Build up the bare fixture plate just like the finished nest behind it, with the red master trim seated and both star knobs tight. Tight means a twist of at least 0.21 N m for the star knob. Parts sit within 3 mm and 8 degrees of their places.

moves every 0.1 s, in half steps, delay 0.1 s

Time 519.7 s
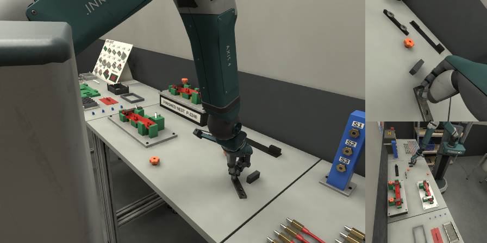C524 R540606395500600500574500567000t515537624i516558625m507544572e494473348

Rm500500497
Rm500500497
Rm500500497
hold
Rm500500497
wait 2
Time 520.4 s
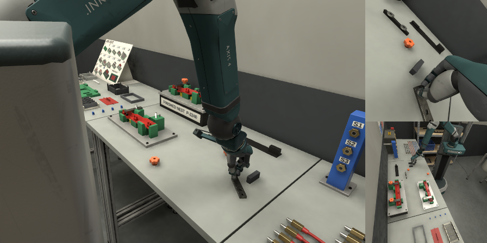C524 R540606395500600500574500567000t515537624i516559625m507544566e494473348

Rm500500498
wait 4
Rt501504499i501496499m500500501
Rt500497500i500503500m500500502
Rt499495500i501505500m500500503
Rt496497500i504503500m500500503
Rt492500500i508500500m500500503
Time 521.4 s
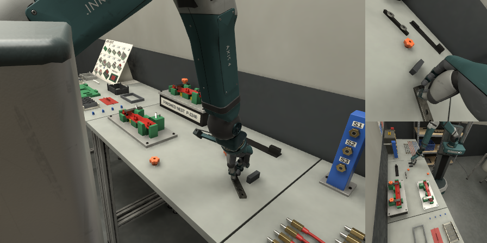C524 R540606395500600500574500567005t514533624i517562625m507544567e494473348

Rt490504500i509496500
Rt492506500i507495500m500500502
Rt497506500i502494500
Rt504508499i498493498
Rt507509499i495491498m500500501
